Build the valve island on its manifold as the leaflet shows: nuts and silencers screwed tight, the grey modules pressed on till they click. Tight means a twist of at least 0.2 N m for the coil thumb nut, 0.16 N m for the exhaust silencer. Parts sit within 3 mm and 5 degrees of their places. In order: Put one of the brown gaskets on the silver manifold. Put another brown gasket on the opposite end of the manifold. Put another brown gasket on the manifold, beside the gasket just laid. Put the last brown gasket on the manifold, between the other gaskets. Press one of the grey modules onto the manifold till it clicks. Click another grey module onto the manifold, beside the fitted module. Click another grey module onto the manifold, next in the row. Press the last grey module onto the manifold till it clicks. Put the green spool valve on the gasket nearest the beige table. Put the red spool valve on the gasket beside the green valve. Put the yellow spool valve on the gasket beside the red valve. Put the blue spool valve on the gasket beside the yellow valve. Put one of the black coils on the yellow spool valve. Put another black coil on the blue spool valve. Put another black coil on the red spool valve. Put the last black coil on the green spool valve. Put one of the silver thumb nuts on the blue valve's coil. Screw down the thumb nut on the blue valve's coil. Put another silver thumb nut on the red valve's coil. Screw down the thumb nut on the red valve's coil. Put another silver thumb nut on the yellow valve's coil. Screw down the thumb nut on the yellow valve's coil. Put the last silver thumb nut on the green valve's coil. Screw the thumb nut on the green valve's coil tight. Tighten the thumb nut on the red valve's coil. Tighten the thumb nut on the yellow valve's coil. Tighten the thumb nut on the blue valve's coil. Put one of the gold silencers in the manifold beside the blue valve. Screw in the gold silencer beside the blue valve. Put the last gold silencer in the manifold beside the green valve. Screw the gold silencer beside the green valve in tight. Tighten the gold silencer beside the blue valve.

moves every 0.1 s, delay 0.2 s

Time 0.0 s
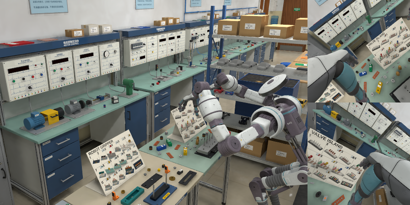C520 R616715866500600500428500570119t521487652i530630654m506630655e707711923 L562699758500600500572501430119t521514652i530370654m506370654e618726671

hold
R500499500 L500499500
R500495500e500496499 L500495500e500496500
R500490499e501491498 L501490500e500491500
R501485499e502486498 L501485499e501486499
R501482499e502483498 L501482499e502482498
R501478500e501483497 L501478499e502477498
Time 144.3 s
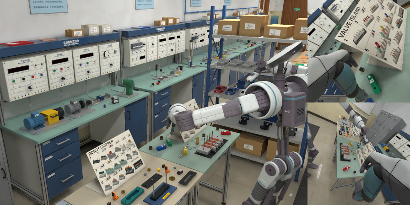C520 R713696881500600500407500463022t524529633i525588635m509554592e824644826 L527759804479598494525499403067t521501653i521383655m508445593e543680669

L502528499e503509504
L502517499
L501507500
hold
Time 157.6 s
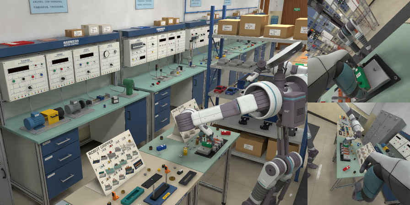C520 R713696881500600500407500463022t524529633i525588635m509554592e824644826 L602772776512598518418499557058t522495653i521389654m509444578e546688683

Lm500501509
L500498500t500499500m500500506
L500495500t500499500
L500493500
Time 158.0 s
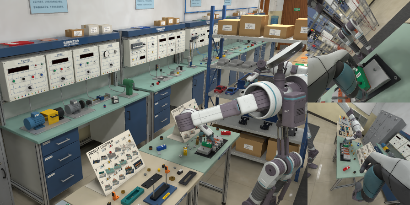C520 R713696881500600500407500463022t524529633i525588635m509554592e824644826 L602772776512598518418499557061t521498653i521387654m509446591e546688683

L501491501
L506486508m500500501
L513481518499500500500t500501500i501498500
L522476530499499500500t500504500i501496500
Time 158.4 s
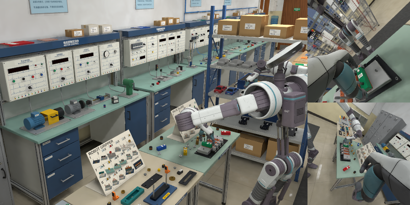C520 R713696881500600500407500463022t524529633i525588635m509554592e824644826 L603769776512598518418499557060t521497653i521387654m509446592e545687683

L529474540499497501500e505500541
L535481548498494501500i500498500e510502551
L539493553496491502500e515507557
L541503555496489502500e520512558
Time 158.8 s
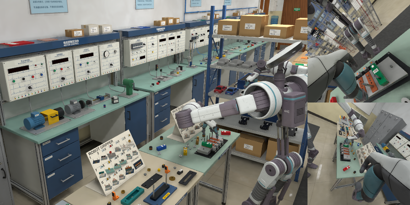C520 R713696881500600500407500463022t524529633i525588635m509554592e824644826 L612759789511598517416499555066t521501653i522383654m509446593e546687694

L541508555496488502500e524513557
L540510554496487502500e527511555
L541510554496487502500e531509554
L541511554496487502500e534509553
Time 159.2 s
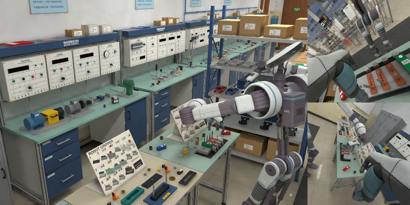C520 R713696881500600500407500463022t524529633i525588635m509554592e824644826 L629760812506599511409500541066t521501653i522383654m509446593e555691719

L541510555496487502500e536508551
L538512552496487502500e537508547
L535513548497488501500e537507542
L528516540498490501500
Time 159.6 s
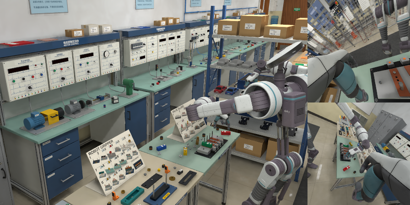C520 R713696881500600500407500463022t524529633i525588635m509554592e824644826 L648765837501600503402500521066t521501653i522383654m509446593e573695747

L522519530499493501500
L513522517499495500500
L505519508
L500513502
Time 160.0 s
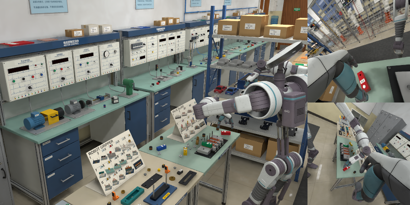C520 R713696881500600500407500463022t524529633i525588635m509554592e824644826 L657771849500600499401500511066t521501653i522383654m509446593e584698757

hold
hold
hold
hold
